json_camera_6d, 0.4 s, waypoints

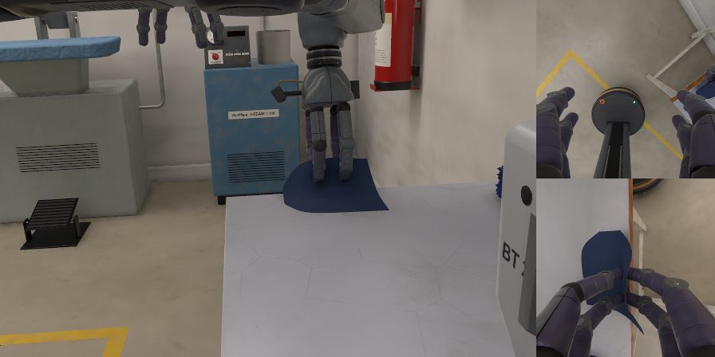R 107 -9 942, 6 100 6, -4 -6 100, 0, tips 22 -11 175, 22 8 174, -22 7 174, -22 -10 174. L -173 -276 1075, 4 95 32, 75 18 -64, 151, tips 22 88 176, 22 -88 176, -22 -88 176, -22 88 176. Camera 330, -4 -95 -32
{"right": {"position": [0.107, -0.009, 0.942], "rotation": [-0.997, 0.063, -0.038, -0.042, -0.056, 0.998], "gripper": 0.000, "thumb": [0.022, -0.011, 0.175], "index": [0.022, 0.008, 0.174], "middle": [-0.022, 0.007, 0.174], "ring": [-0.022, -0.010, 0.174]}, "left": {"position": [-0.173, -0.276, 1.075], "rotation": [0.663, -0.265, 0.700, 0.748, 0.182, -0.638], "gripper": 0.151, "thumb": [0.022, 0.088, 0.176], "index": [0.022, -0.088, 0.176], "middle": [-0.022, -0.088, 0.176], "ring": [-0.022, 0.088, 0.176]}}

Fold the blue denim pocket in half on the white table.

{"right": {"position": [0.107, -0.017, 0.927], "rotation": [-0.997, 0.060, -0.038, -0.058, -0.360, 0.931], "gripper": 0.000, "thumb": [0.022, -0.004, 0.172], "index": [0.022, 0.001, 0.170], "middle": [-0.022, 0.001, 0.171], "ring": [-0.022, -0.002, 0.171]}, "left": {"position": [-0.173, -0.276, 1.075], "rotation": [0.663, -0.266, 0.700, 0.748, 0.183, -0.638], "gripper": 0.151, "thumb": [0.022, 0.088, 0.176], "index": [0.022, -0.088, 0.176], "middle": [-0.022, -0.088, 0.176], "ring": [-0.022, 0.088, 0.176]}}
